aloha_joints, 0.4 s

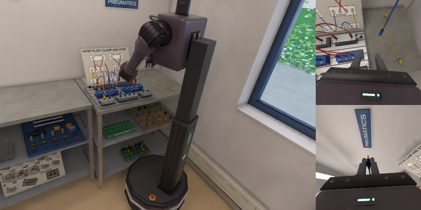R joints -15 31 48 133 -43 -1 -35, 494 -361 1399, 95 29 14, 16 -6 -98, 13. L joints 31 -3 -70 99 -46 -83 88, 362 -211 1069, 48 -32 -82, -55 -83 0, 40. Torso joints 912. Base. Camera -481 1031 1612, 43 -75 -51, -82 -56 14
[0.540, -0.058, -1.216, 1.734, -0.808, -1.444, 1.536, 0.37, -0.270, 0.545, 0.838, 2.323, -0.748, -0.024, -0.607, 0.12, 0.912, 0.000, 0.000, 0.000]

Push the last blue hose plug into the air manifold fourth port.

[0.539, -0.058, -1.216, 1.734, -0.809, -1.444, 1.536, 0.37, -0.269, 0.546, 0.837, 2.323, -0.748, -0.025, -0.606, 0.06, 0.912, 0.000, 0.000, 0.000]
